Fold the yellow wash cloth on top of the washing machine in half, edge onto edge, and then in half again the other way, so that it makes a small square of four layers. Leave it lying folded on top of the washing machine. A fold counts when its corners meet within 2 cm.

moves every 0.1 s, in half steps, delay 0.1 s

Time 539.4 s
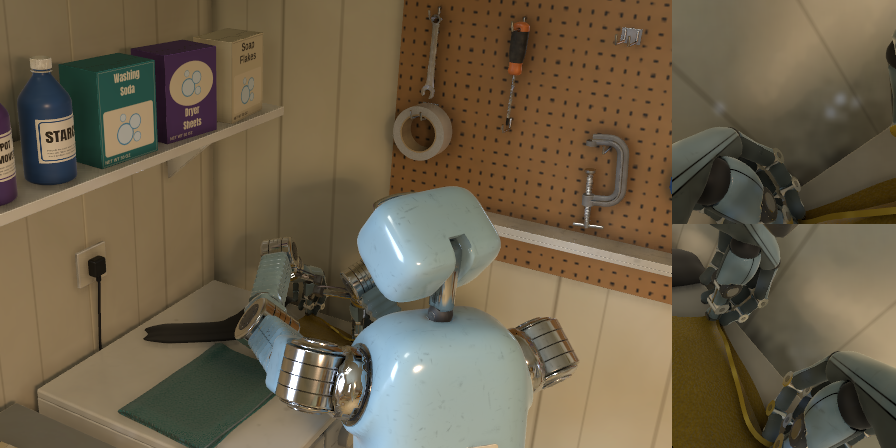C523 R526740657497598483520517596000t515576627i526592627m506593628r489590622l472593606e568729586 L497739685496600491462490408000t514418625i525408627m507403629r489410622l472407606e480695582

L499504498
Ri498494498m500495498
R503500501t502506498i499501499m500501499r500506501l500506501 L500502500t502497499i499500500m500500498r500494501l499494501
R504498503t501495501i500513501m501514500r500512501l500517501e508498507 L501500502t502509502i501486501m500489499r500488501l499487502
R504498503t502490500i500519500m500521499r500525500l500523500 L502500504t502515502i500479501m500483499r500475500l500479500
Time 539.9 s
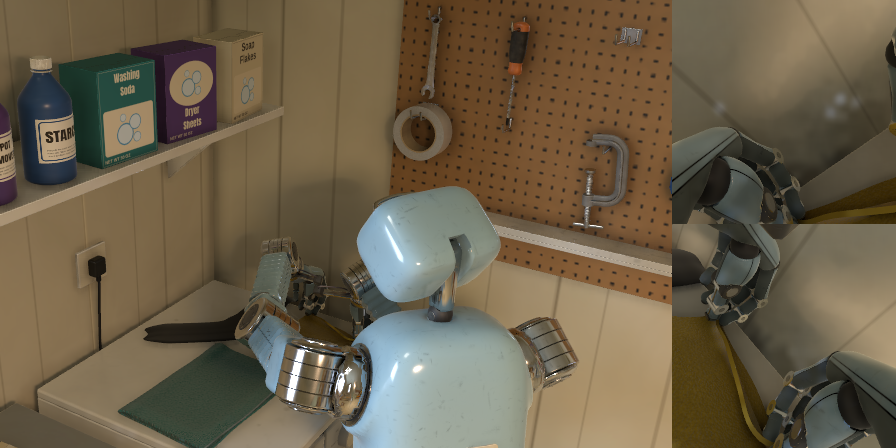C523 R527740657497598483520518596001t515577627i526594627m506595628r489594623l472596607e568729586 L497739685496600491462490408000t514418625i525407627m507402629r489406623l472404607e480695582

R505498504t501487500i500521500m500519499 L504500503t502516502i500479500m500483499l500484500
R504496503t500492500i499514499r500514499l501511499 L504496503t500513500i499487499r500486499l501488499
R504494503t499492501i499506500m500504500 L504496503t500508500i499495499l501492499
R504496503t499494500 L506496503t500503501
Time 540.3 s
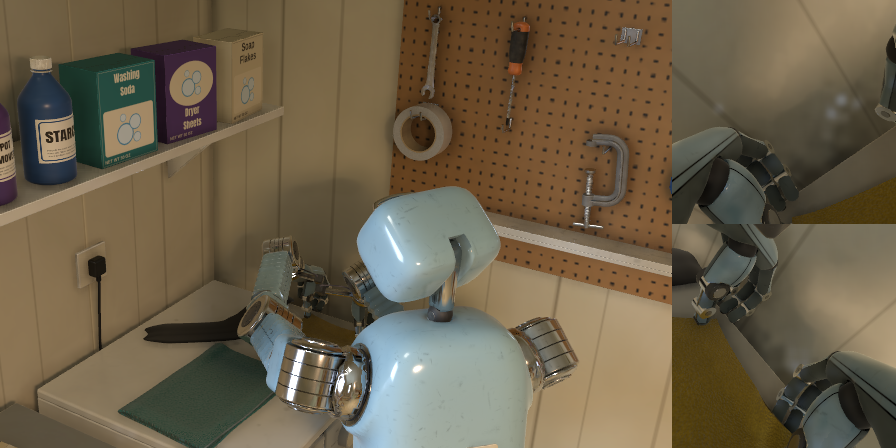C523 R528739658497598483520518596034t516565627i525616627m507616627r489616623l472618607e569729587 L498739686496600491462490408035t516435628i525384627m507383628r489384623l472384607e481694583

R502498504t500500499 L506496503t500504499m500501500
R501498502t501502498 Lt500499497
hold
Lt500498499
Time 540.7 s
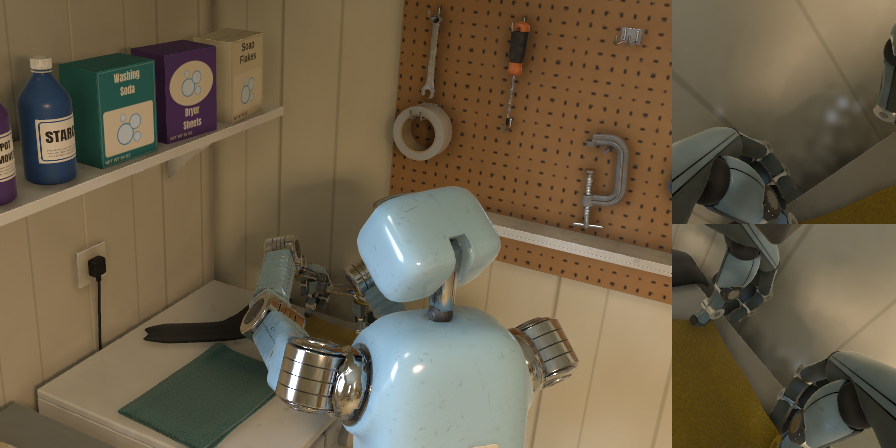C523 R528739659497598483520518596038t516562628i525616628m507616627r489617622l473619607e569729588 L499739687496600491462490408040t516440627i524384627m507384628r489383622l473380607e482693583

hold
R502498499501498502500 L500496500
R502494499505486502500 L499478498502502499500
R502486499508474502500e538510503 L497456495504506498500
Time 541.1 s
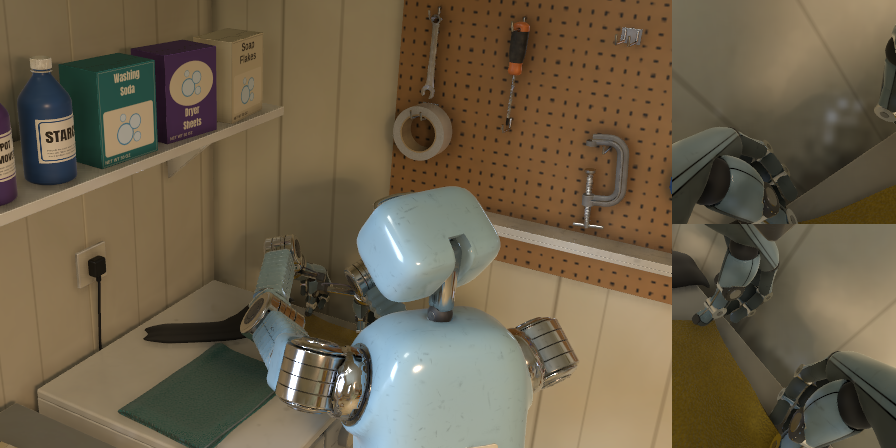C523 R528739659496599483518517597038t516562627i525616628m507616627r489617622l473619607e570729588 L499738687496600491461490408037t516438627i524384627m507384628r489383622l473380607e482693583

R504480498511470503500e552506513 L482442478504512498500
R505476497511470503500e559502517 L464436458505514497500
R503476489511470503500e558502512 L449450439506514494500
R501478481511470503500e551508502 L439468428504516495500
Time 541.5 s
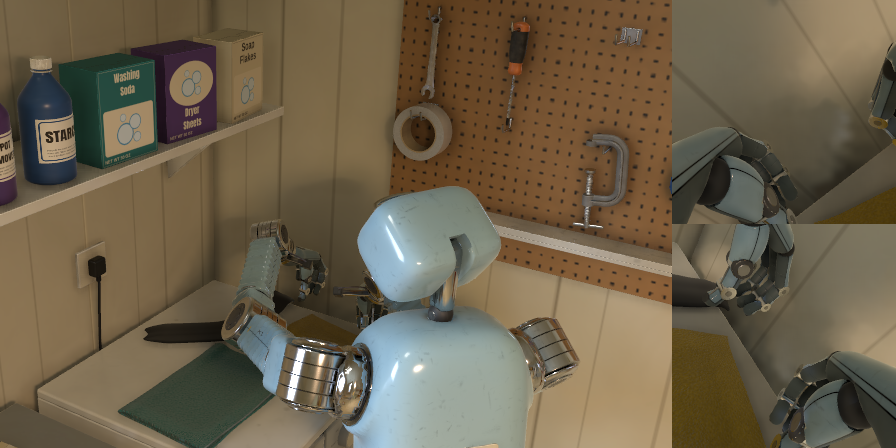C523 R529734659498600491495509599038t516562627i525616628m507616627r489617622l473619607e580730590 L493725681497600496453495412037t516438627i524384627m507384628r489383622l473380607e474694580

R503484476509470504500 L437484423504516495500
R505488475509470504500 L438492422504516495500
R504490473511470503500 L437496420504516495500
R503492471511472503500 L437498420503516494500
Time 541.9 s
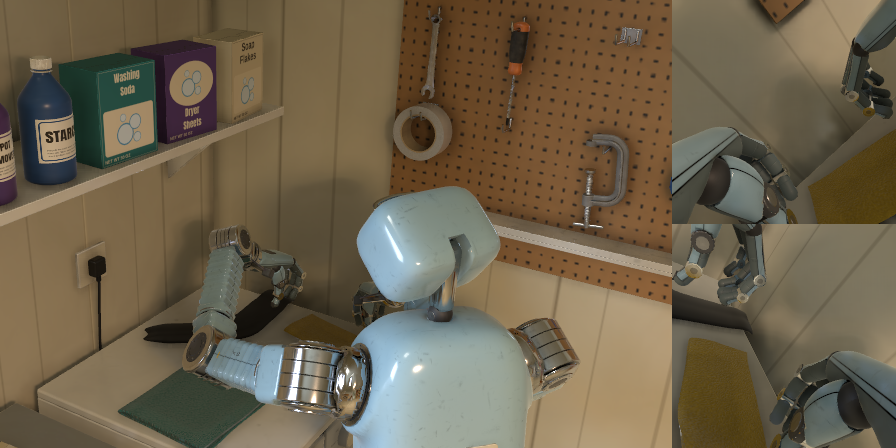C523 R529731654496600499472500596038t516562627i525616628m507616627r489617622l473619607e590733588 L480722664500600501443501418037t516438627i524384627m507384628r489383622l473380607e458702568

R502494470509472504500 L438500422503516494500
R503496471509470504500 L437502424504516495500
R504502478509470504500 L443502431503516496500
R503508485511470503500 L452500439503514496500
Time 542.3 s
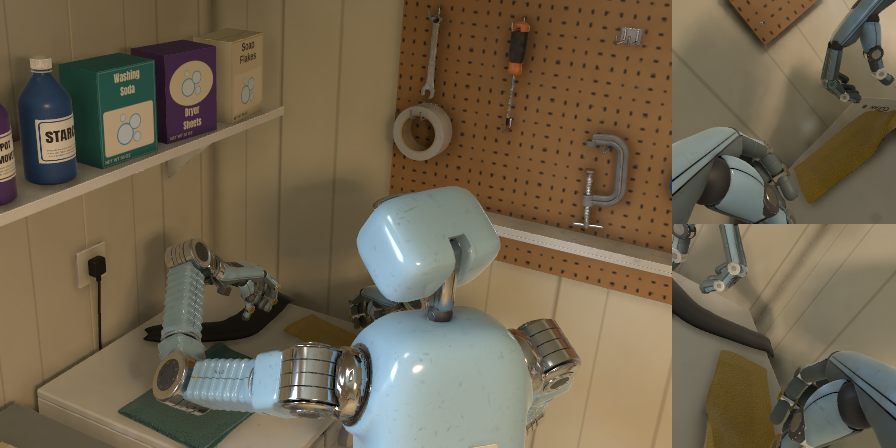C523 R530730648493600506450492586038t516562627i525616628m507616627r489617622l473619607e599737584 L466722647504600505434506425037t516438627i524384627m507384628r489383622l473380607e448708554

R502512490511470503500 L464500453501510497500
R503510496509474504500 L474500468499506498500
R503504501505484502500 L487500484500502500500
hold
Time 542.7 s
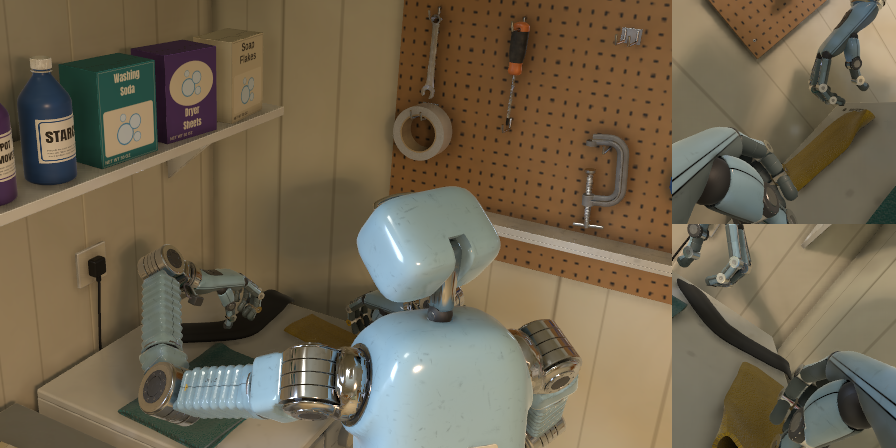C523 R530732646489599512434484573038t516562627i525616628m507616627r489617622l473619607e609738580 L459722639506600506429509430037t516438627i524384627m507384628r489383622l473380607e443709547

L499502498
hold
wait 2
R497514511
R492528520
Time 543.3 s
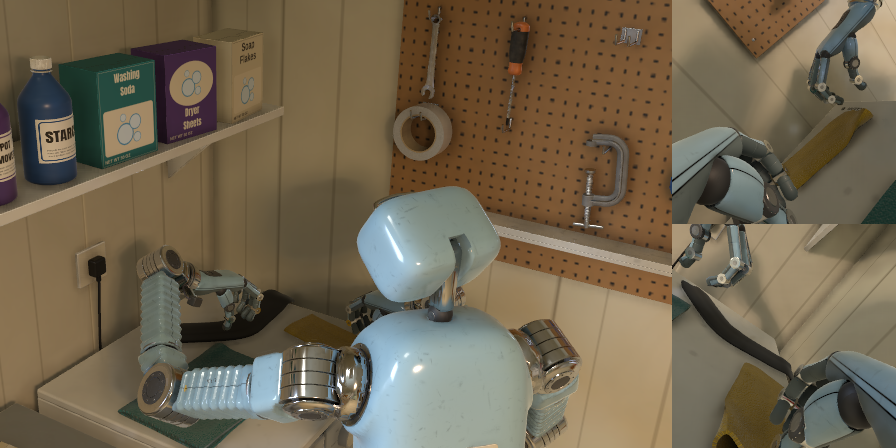C523 R530732646489599512433484573038t516562627i525616628m507616627r489617622l473619607e610738580 L459722638506600506429508430037t516438627i524384627m507384628r489383622l473380607e443709546

R492534520
R496534514
R499530507501502502500
R499522503
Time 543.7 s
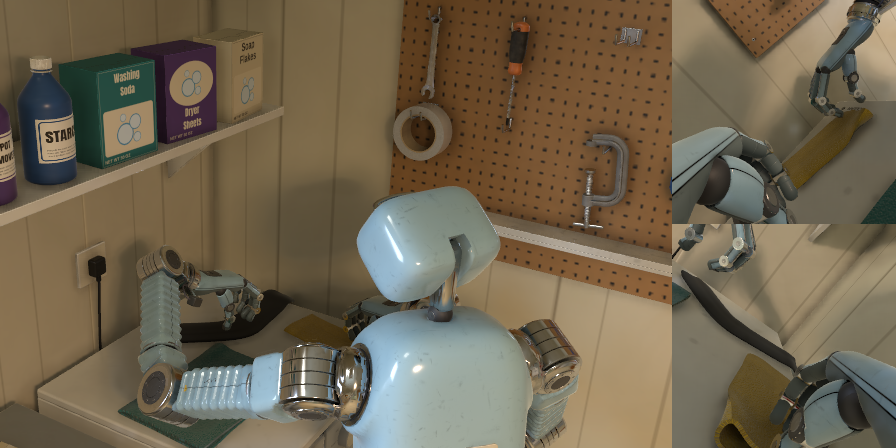C523 R528739651490599511433485573038t516562627i525616628m507616627r489617622l473619607e609739579 L459722638506600506429508430037t516438627i524384627m507384628r489383622l473380607e443709546

R499512498
hold
hold
hold
